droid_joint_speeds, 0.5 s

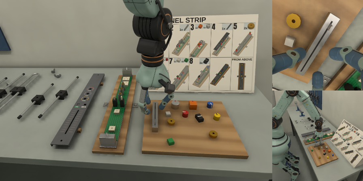R joints 12 26 116 3 30 -121, 410 -92 49, 0 0 -100, -28 96 0, 40, tips 0 -28 147, 24 14 147, -24 14 147. Torso joints 280. Base. Camera -8 -226 404, 76 34 -56, 38 -92 -5

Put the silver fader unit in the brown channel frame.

[-0.01, 0.15, -0.05, 0.01, -0.11, -0.01, 0.71, 0.000, 0.000, 0.000, 0.000, 0.000, 0.000, 0.000, 0.000, 0.000, 0.000, 0.000, 0.000, 0.000]
